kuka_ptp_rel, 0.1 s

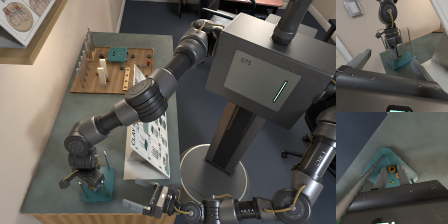R joints 90 -7 127 58 56 15 30, 651 -351 32, 7 0 -100, 6 -100 0, 28. L joints 58 5 -98 63 18 17 -144, 600 -182 121, 29 -96 0, -83 -25 -50, 110. Torso joints 774. Base. Camera 808 41 920, -56 -31 -77, -56 83 7

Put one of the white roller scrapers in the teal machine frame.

R: PTP_REL {A1 0.51, A2 -0.34, A3 -0.25, A4 0.82, A5 0.32, A6 -0.12, A7 -0.22}
R: GRIP(33.5)
